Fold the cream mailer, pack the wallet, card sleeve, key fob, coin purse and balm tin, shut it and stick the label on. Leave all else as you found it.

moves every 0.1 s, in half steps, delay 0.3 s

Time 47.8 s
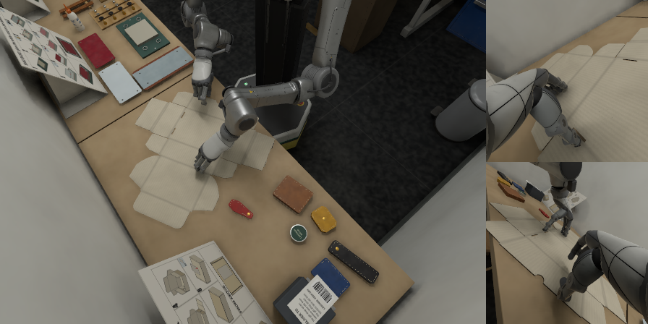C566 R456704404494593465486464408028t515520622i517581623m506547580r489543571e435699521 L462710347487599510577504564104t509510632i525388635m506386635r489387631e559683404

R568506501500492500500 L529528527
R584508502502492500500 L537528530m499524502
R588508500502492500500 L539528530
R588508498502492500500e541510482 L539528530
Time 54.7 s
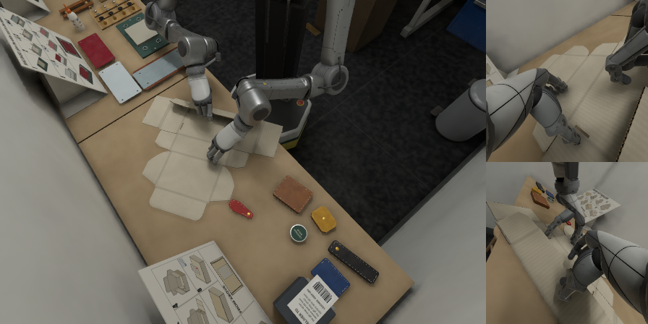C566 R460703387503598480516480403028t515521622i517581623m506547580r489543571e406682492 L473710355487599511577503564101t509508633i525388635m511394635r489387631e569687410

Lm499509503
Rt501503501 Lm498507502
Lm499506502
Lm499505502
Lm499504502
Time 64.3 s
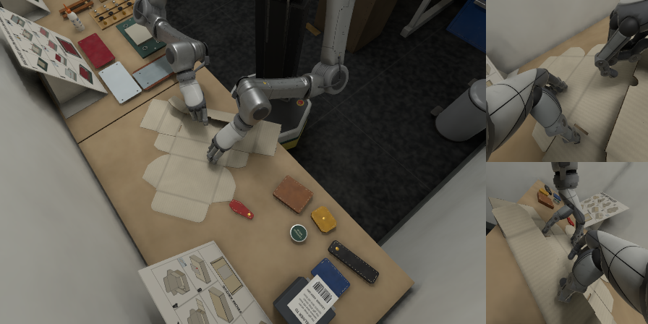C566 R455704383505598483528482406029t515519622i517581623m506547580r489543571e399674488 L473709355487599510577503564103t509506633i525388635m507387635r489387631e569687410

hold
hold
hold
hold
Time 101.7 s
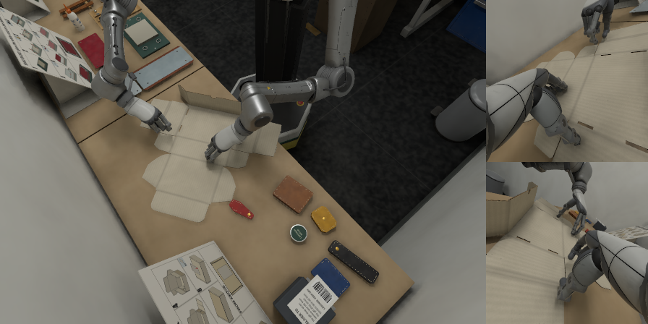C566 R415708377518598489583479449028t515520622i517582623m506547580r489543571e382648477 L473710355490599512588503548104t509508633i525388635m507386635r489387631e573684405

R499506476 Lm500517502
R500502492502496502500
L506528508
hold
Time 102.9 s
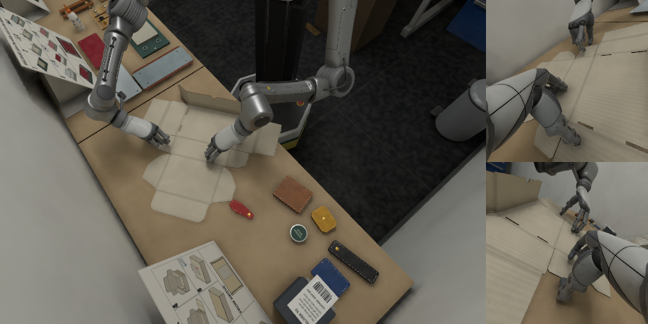C566 R413712364519598493592479465028t515520622i517582623m506547580r489543571e396646454 L473710355489599512588504548104t509509633i525388635m507386635r489387631e572684405

R506502498498500498500t500502501 Lm500519502
R504498500496500494500
R504494500497500490500
R504490500497500488500t501504500
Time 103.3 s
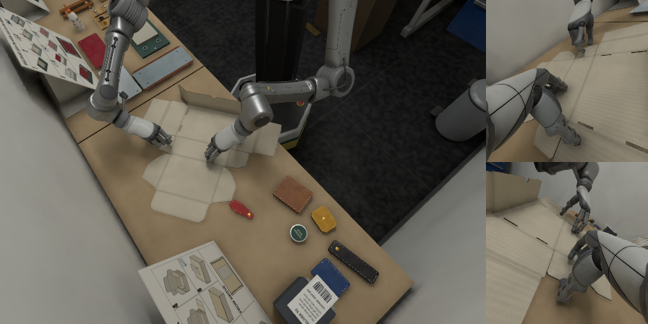C566 R414712364519598493592480465030t514518622i517582623m506547580r489543571e396646454 L473710355489599512588504548104t509509633i525388635m506386635r489387631e572684405

R504488500495500488500
R502482500491500482500t501505499
R502480500489500475500t501506499
R504478500491498474500t501506499
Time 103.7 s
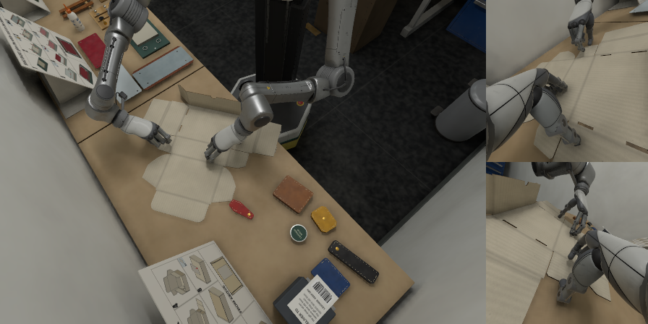C566 R414711364524597491590474466031t514517623i517582623m506547580r489543571e396646455 L473710355489599512588504548104t509509632i525388635m506387635r489387631e572684405

R508476498491498476500t501507499 Lm500519502
R512474497493500482500
R516476495495500486500t502509499
R516484495
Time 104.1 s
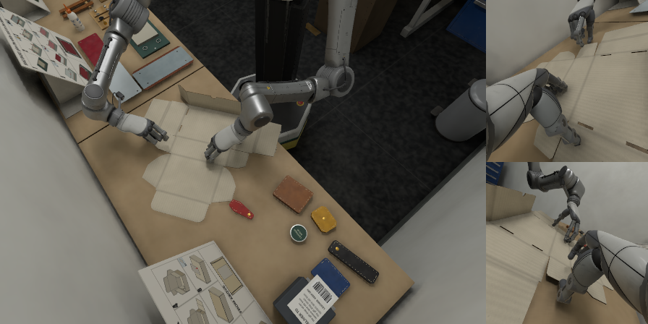C566 R414706364540591485585458468031t514517622i517582623m506547580r489543571e398647454 L473710355489599512588504548104t509509632i525388635m506387635r489387631e573684405

Rt502510499
R512498497t502511500 Lm500519502
Rt502511500
Rt502511500
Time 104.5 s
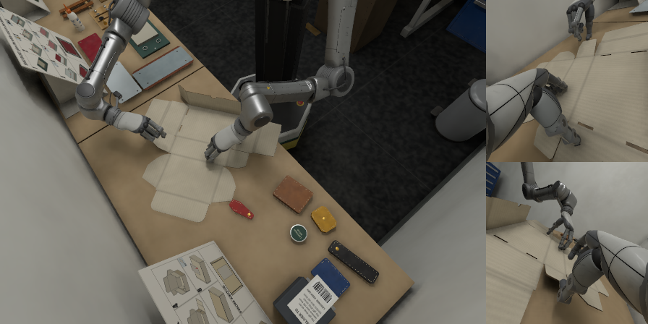C566 R415702364546587483582451469031t514517622i517582623m506547580r489543571e397647454 L473710355489599512588504548104t509509632i525388635m506387635r489387631e573684405

Rt502511500
hold
hold
R520494495e502496496 Lm501519502
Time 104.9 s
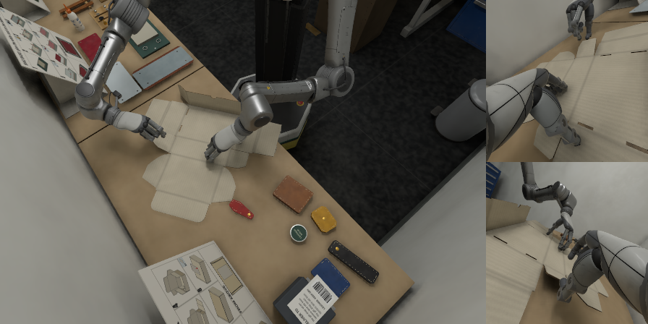C566 R414702364546587483582451470029t515519622i517582623m506547580r489543571e397647454 L473710355489599512588504547104t509509632i525388635m506387635r489387631e573684405

R528486491t502510500
R533482490t501508500
R526480491t499495500
R532488492t499492500
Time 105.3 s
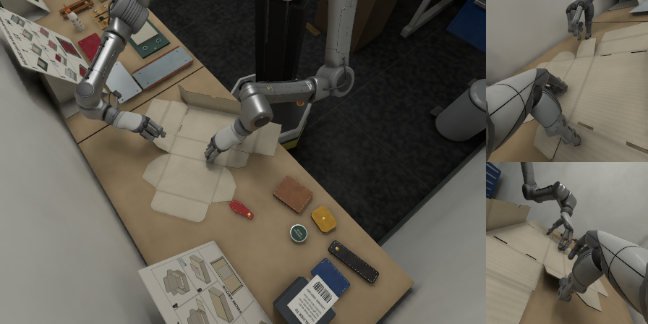C566 R415701363546587483582451470028t515521622i517582623m506547580r489543571e397647454 L473710355489599512588504548104t509509632i525388635m506389635r489387631e573684405

R543498490
R549502488
R549500488
R547500488t500499500 Lm500517503
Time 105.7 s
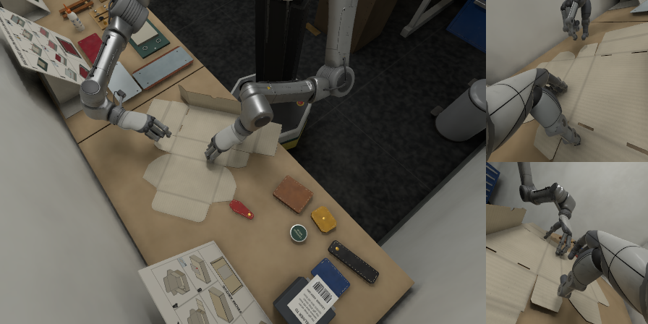C566 R423698361547587483581450470026t515522622i517582623m506547580r489543571e397648455 L473710355489599512588504548104t509509633i525388635m507388635r489387631e573684405

R545504488
R543510488e515506489
R539518488e517506487
R535524490e521510485 Lm500516502
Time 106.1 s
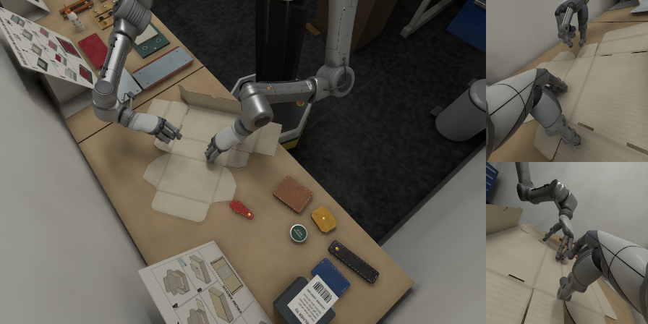C566 R432699359547587483581450470028t515520622i517582623m506547580r489543571e399650455 L473710355489599512588504548104t509509633i525388635m507388635r489387631e573684405

R530528492e525512485
R518520495
hold
hold
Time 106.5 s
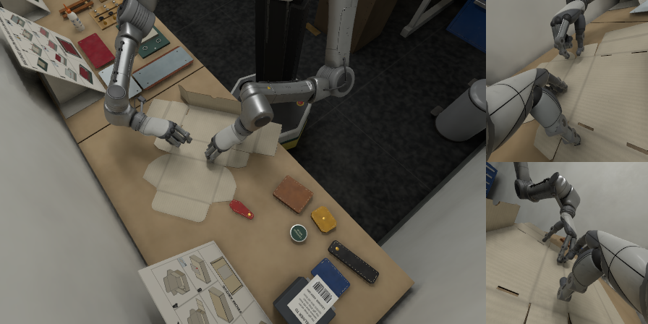C566 R440703356547587483581450470028t515520622i517582623m506547580r489543571e403652453 L473710355489599512588504548104t509509633i525388635m507388635r489387631e573684405

Lm500515502
hold
hold
hold
hold
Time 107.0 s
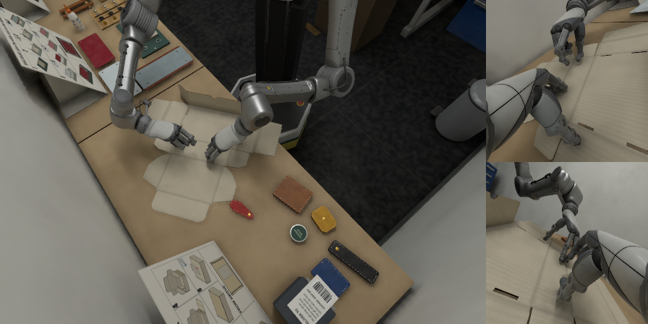C566 R441705356547587483581450470028t515520622i517582623m506547580r489543571e403653452 L473710355489599512588504548104t509508633i525388635m506388636r489387631e573684405

Lm500514503
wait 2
R465490512502500506500 Lm500514502
R429480522503500510500
R407480527505500512500
R409490527505500512500 Lm500513502
R409506525505500512500e482470499
R415520524505500512500e490472492
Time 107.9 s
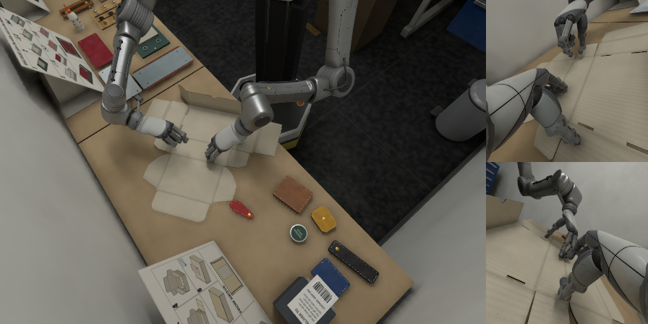C566 R432702359543589484583454469028t515520622i517582623m506547580r489543571e400651454 L473710355489599512588504548104t509508633i525388635m506388635r489387631e573684405

R439532517505500512500
R467536510
R490524503502500506500
R498510502 Lm500512502
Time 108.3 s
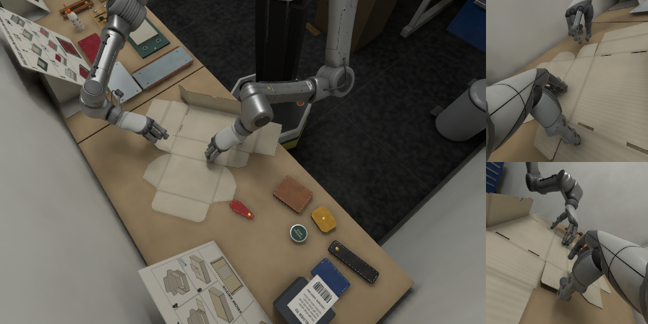C566 R412706364534593487587463467028t515520622i517582623m506547580r489543571e395645455 L473710355489599512588504548104t509508633i525388635m506388635r489387631e573684405

R500500500502500502500
R502500500
hold
hold
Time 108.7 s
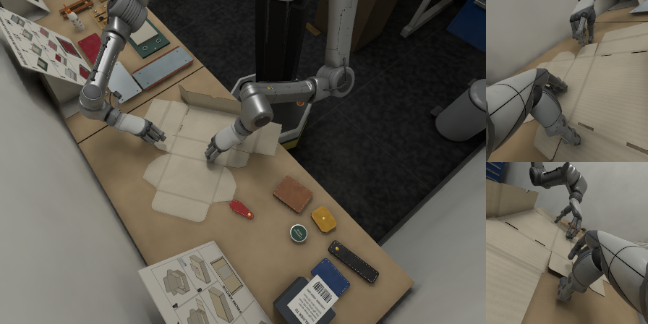C566 R410709365532594488588466467028t515520622i517582623m506547580r489543571e396645454 L473710355490599512588504548104t509508633i525388635m506388635r489387631e573684405

hold
Lm501511503
hold
hold
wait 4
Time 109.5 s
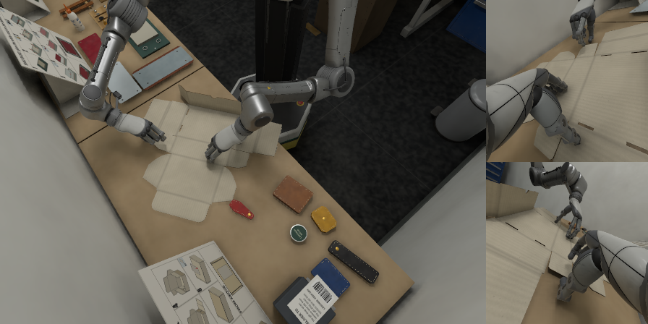C566 R411709365532594488588466467028t515520622i517582623m506547580r489543571e396645454 L474710355489599512588504548104t509508633i525388635m507388635r489387631e573684405

Lm500511502
hold
hold
hold
Lm500510503
hold
hold
hold
hold
Lm500510502
hold
hold
hold
hold
Lm500509502
hold
hold
hold
Lm500509503
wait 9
Lm500508502
hold
R504506500502500506500
R514516497507500518500
R522520495509500522500
R526512493
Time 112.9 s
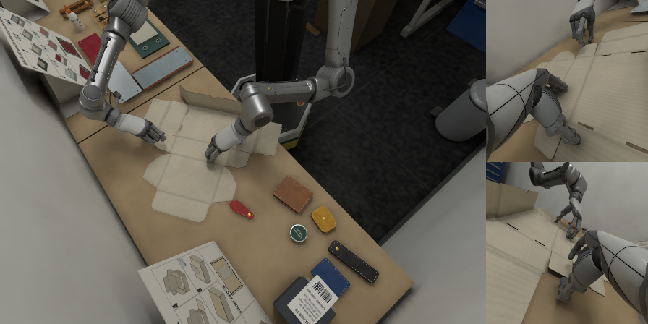C566 R411709364531594488588467467028t515520622i517582623m506547580r489543571e396645454 L474710355490599512588503548104t509508633i525388635m506388635r489387631e573684405

R520500493500500502500
R514494497496500492500t500500501
R510486497495500486500t500502501 Lm500508503
R510480497493500484500t501505500
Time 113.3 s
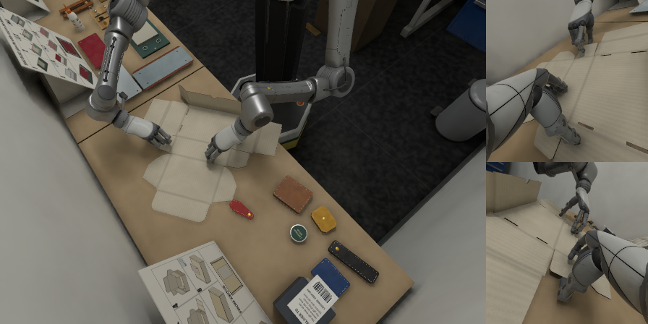C566 R414712364521597492591477466030t514518622i517582623m506547580r489543571e396646454 L474710355490599512588503548104t509508633i525388635m506387635r489387631e573684405

R514472497493500482500t501507500
R518466495491500478500
R524464493491500476500t501508500
R528464491491500476500
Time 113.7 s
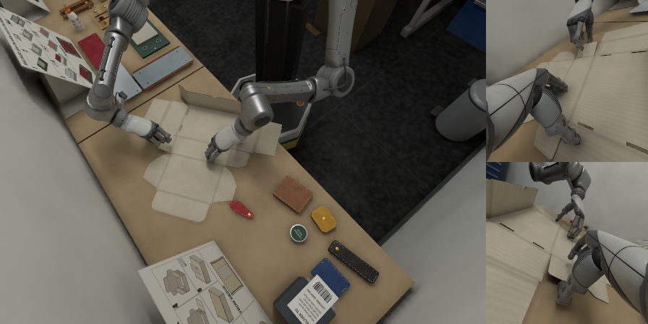C566 R416708363531594488588467467032t514516622i517582623m506547580r489543571e396647455 L474710355489599512588504548104t509508633i525388635m506388635r489387631e573684405

R535470490493498480500t501503499
R541476488e508500496
R547484488498500496500t500501499e502500498 Lm500507502
R549490486
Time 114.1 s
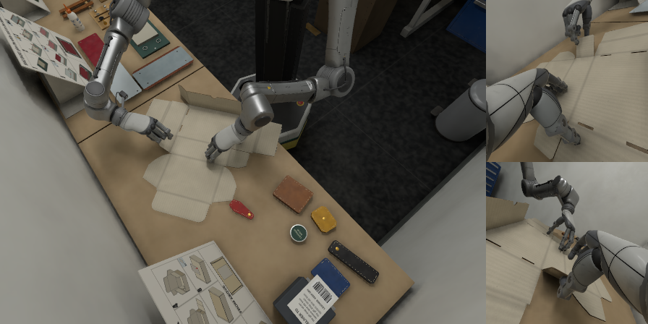C566 R422701361545587483582451469026t515523622i517582623m506547580r489543571e397648455 L474710355489599512588504548104t509508633i525388635m506387635r489387631e573684405

R547498486t500499500
R547504486
R547512488500500500500
R543520488500500502500
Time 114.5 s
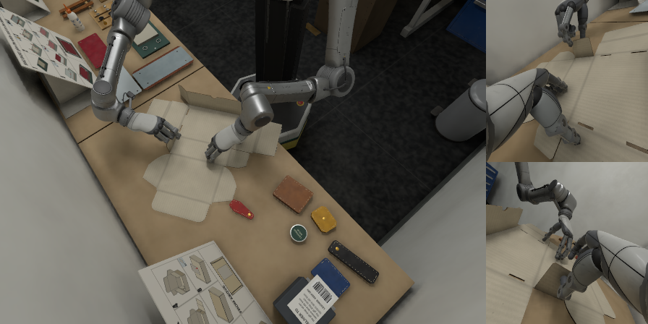C566 R431698359547587482581450470026t515522622i517582623m506547580r489543571e398649455 L474710355490599512588504548104t509508633i525388635m506387635r489387631e573684405

R537528490502500506500t500500501
R533536490503500510500
R524532493503500510500
R514518497502500506500
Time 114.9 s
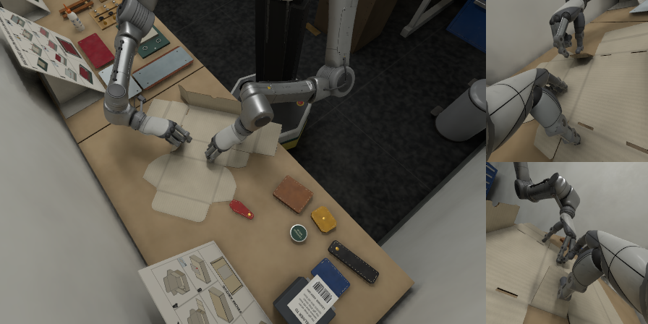C566 R439701357546587483582451470027t515521622i517582623m506547580r489543571e401651454 L474710355490599512588504548104t509508633i525388635m506387635r489387631e573684405

Rt500499500
hold
hold
hold
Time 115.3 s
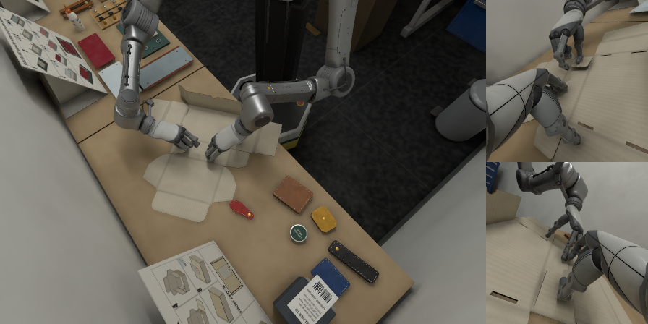C566 R443706356541590485584456469027t515521622i517582623m506547580r489543571e404652452 L474710355490599512588504548104t509508633i525388635m507387635r489387631e573684405

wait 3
Rt500499499
R498500500
hold
Rt500499500
hold
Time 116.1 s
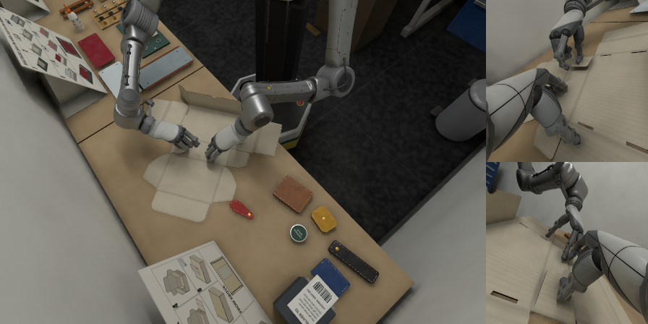C566 R443706356541590485584456469028t515520622i517582623m506547580r489543571e404652452 L474710355490599512588504548104t509508633i525388635m507387635r489387631e573684405

Rt500499501
hold
hold
hold
hold
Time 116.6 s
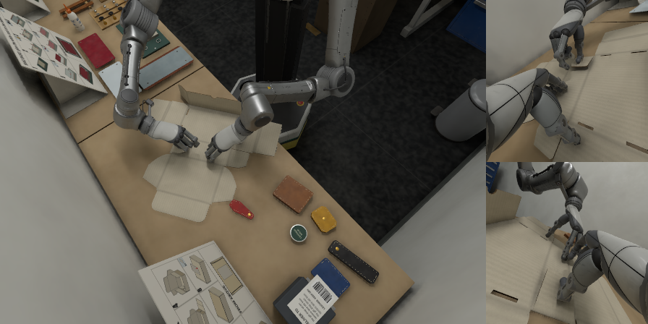C566 R443706356541590484584456469028t515520622i517582623m506547580r489543571e404652452 L474710355490599512588503548104t509508633i525388635m507387635r489387631e573684405

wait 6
Lm500506502
hold
hold
Rt500500501
hold
hold
hold
Rt500500499
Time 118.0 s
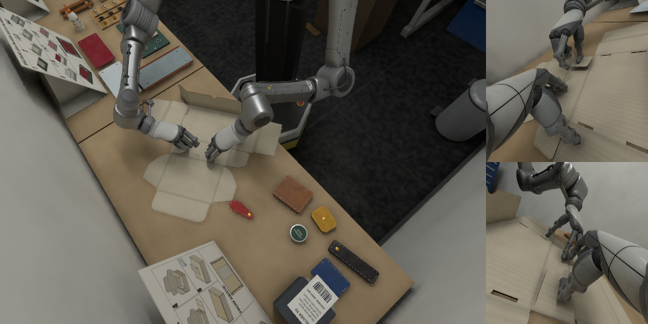C566 R443706356541590485584456469028t515520623i517582623m506547580r489543571e404652452 L474710355490599512588503548104t509508633i525388635m507387635r489387631e573684405

hold
hold
hold
hold
hold
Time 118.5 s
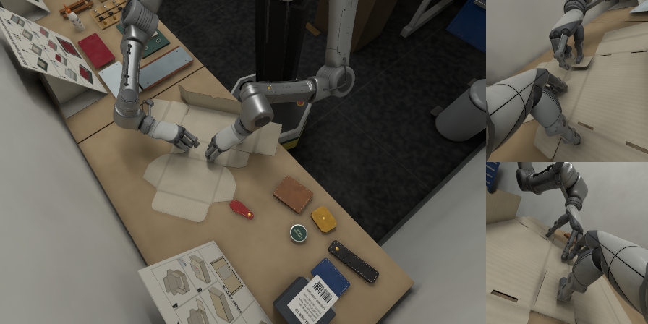C566 R443706356541590484584456469028t515520622i517582623m506547580r489543571e404652452 L474710355490599512588503548104t509508633i525388635m507387635r489387631e573684405

hold
hold
hold
hold
hold
Rt500501500
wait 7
Rt500499501
hold
hold
hold
hold
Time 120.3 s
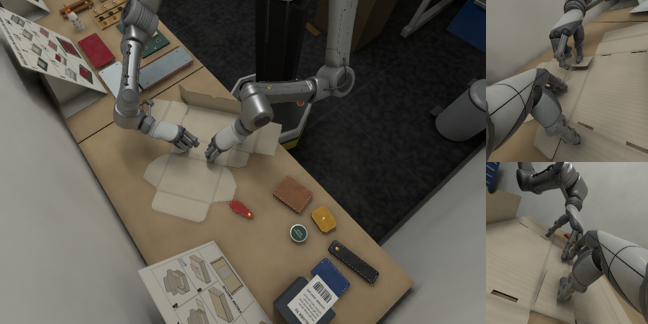C566 R443706356541590484584456469028t515520622i517582623m506547580r489543571e404652452 L474710355490599512588503548104t509508633i525388635m507387635r489387631e573684405

hold
hold
Rt500499499
hold
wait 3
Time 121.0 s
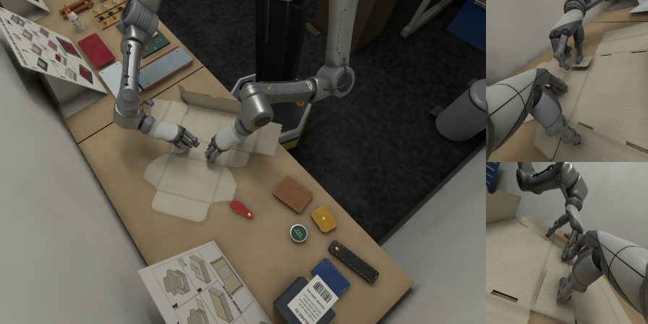C566 R443706356541590484584456469028t515520622i517582623m506547580r489543571e404652452 L474710355490599512588503548104t509508633i525388635m507387635r489387631e573684405

Rt500500501
hold
Rt500501500
Rt500501500
hold
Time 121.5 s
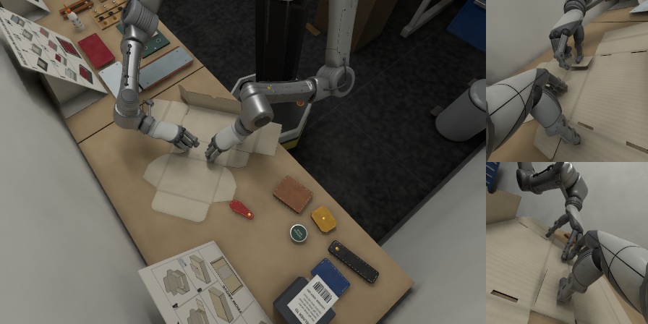C566 R443706356541590484584456469028t515520622i517582623m506547580r489543571e404652452 L474710355490599512588503548104t509508633i525388635m507387635r489387631e573684405

hold
hold
R477470513502504498500t499497502i499503502
R455438526502508496500t498492507i499506506e446478541
R440426541502510494500t497488509i500506507 Lm499506503
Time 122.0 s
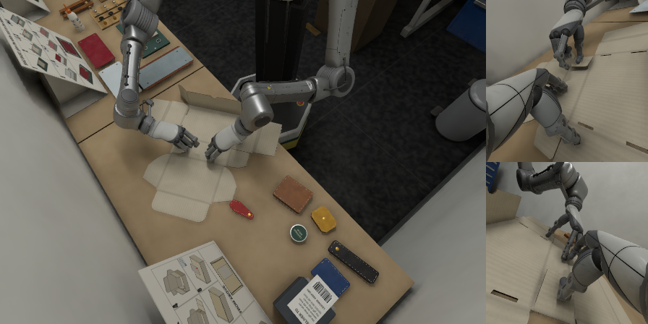C566 R443706356541590484584456469028t515521622i517582623m506547580r489543571e404652452 L474710355490599512588503548104t509508633i525388635m507387635r489387631e573684405

R441436549504510492500t498490508i501506508
R445456563504510492500t498489505i501508506
R448474575504510492500i500509504
R454492588504510492500t499491500i500512501e451500594
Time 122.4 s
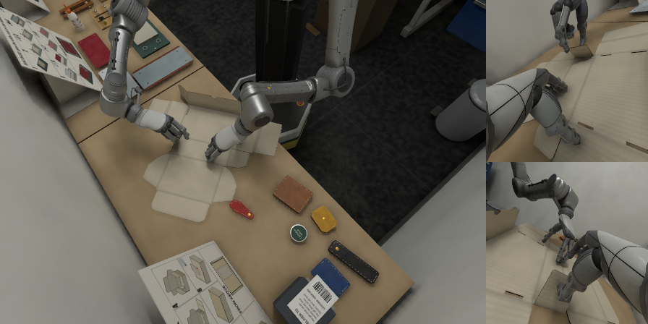C566 R433694363543589483581454463044t512509632i516590632m506547580r489543571e391649462 L474710355489599512588504548104t509508633i525388635m506387635r489387631e573684405

R457498590504510492500t499492500i500509501
R465502594504508492500t498489499i500512499 Lm500506502
R477502595504508492500
R493504596504508492500
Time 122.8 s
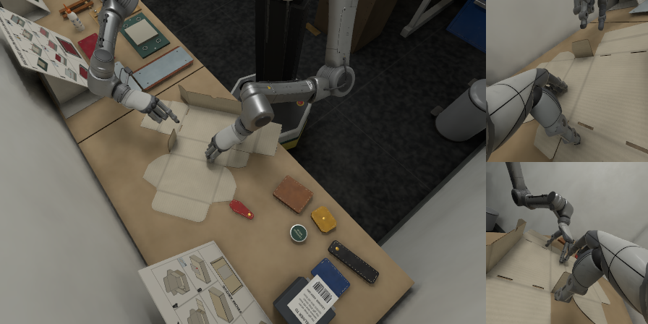C566 R423690379545587482576452456063t510497634i516605636m506547580r489543571e381648482 L474709355489599512588504548104t509508633i525388635m506387636r489387631e573684405

R509508595504508494500e481492599
R519508593504510492500e485488597
R527508591504510492500e489486594
R540508584504508492500
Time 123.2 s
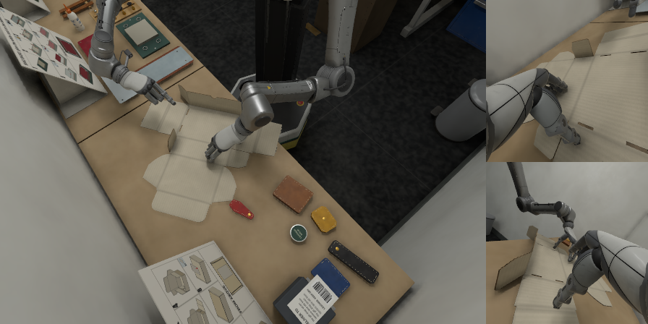C566 R420691399547586481571450450073t509490633i516610635m506547580r489543571e375647503 L474709355489599512588504548104t509508633i525388635m506387635r489387631e573684405

R552510573504508494500 Lm500506501
R570514552504508494500
R581518524502510492500
R581524484502510492500e507522478 Lm500506502
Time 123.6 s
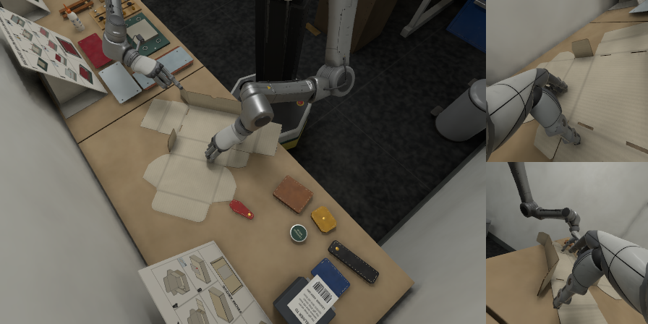C566 R426692415550585480565449444073t509490633i516610635m506547580r489543571e373645518 L474710355490599512588504548104t509508633i525388635m506387635r489387631e573684405

R568526453502508494500e507526448
R542516458502504496500
hold
R502500498 Lm500506503
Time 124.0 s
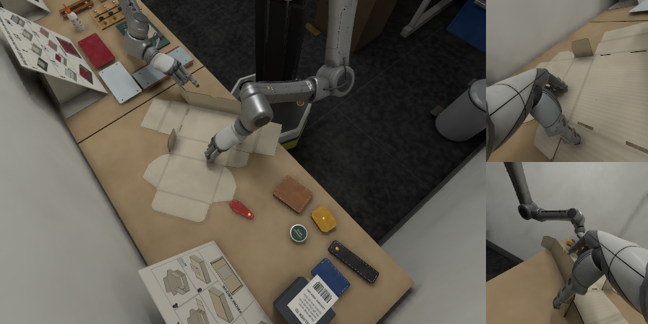C566 R443697416552583479558447438073t509490633i516611635m506547580r489543571e375648519 L474710355490599512588503547104t509508633i525388635m506387634r489387631e572684404

hold
hold
Lm500506503
hold
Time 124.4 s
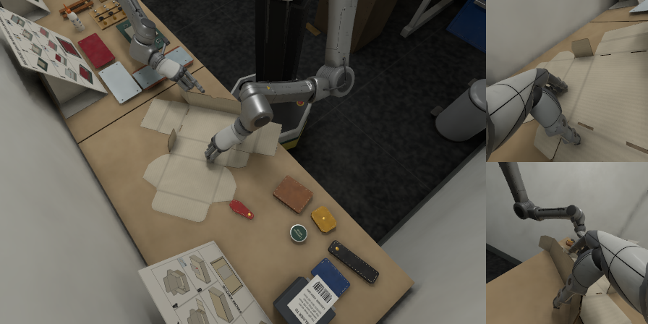C566 R445698414553582479557447438073t509490633i516611635m506547580r489543571e375649517 L474710355490599512588503548104t509508633i525388635m506387635r489387631e572684405

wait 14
Lm501506502
hold
hold
hold
hold
hold
hold
Lm500506503
hold
hold
hold
hold
Lm500505502
hold
hold
hold
hold
hold
Lm500505501
hold
hold
hold
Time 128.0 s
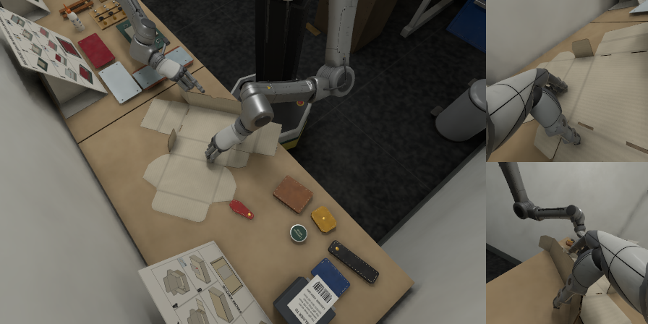C566 R445698413553582479557447438073t509490633i516611635m506547580r489543571e375649517 L474709355489599512588504548104t509508633i525388635m507387636r489387631e573684405

R481504487498496502500
R461506476496490504500
R457504472492484504500 Lm500506503
R463500472492482504500
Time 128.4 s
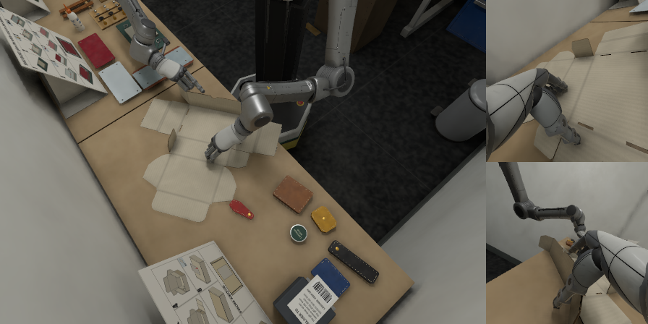C566 R445698413553582479557447438073t509490633i516611635m506547580r489543571e375649517 L474710355490599512588503548104t509508633i525388635m507387635r489387631e572684405

R473498471492482504500
R482498467492482504500
R490496463492482504500
R496496466494484504500
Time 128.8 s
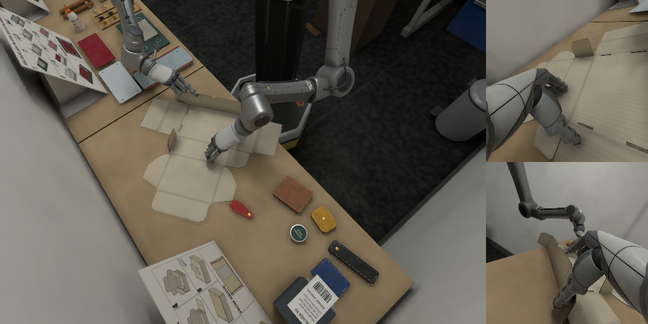C566 R437698408553582480565445448073t509490633i516611635m506547580r489543571e378654511 L474710355490599512588503548104t509508633i525388635m507387635r489387631e572684405

R499496476496490502500
hold
hold
hold
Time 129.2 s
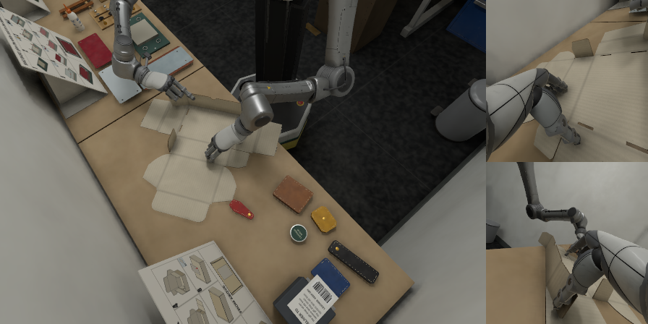C566 R435698401554582482572444459073t509490633i516611635m506547580r489543571e380656502 L474710355490599512588503548104t509508633i525388635m507387635r489387631e572684405

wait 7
Rt500501500
hold
hold
hold
hold
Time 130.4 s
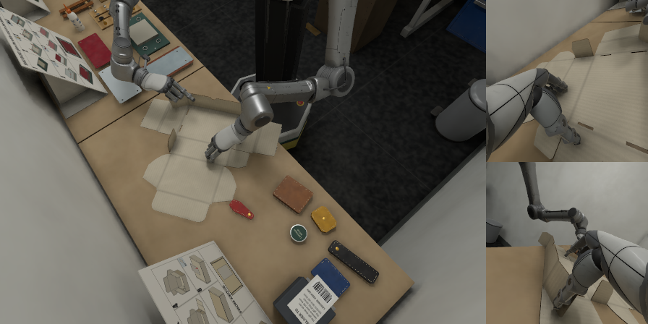C566 R435698401554582482572444459073t509490633i516611635m506547580r489543571e380656502 L474710355490599512588503548104t509508633i525388635m507387635r489387631e573684405

hold
Rt500501500
hold
Rt500502500
Rt500503500
Rt501504501
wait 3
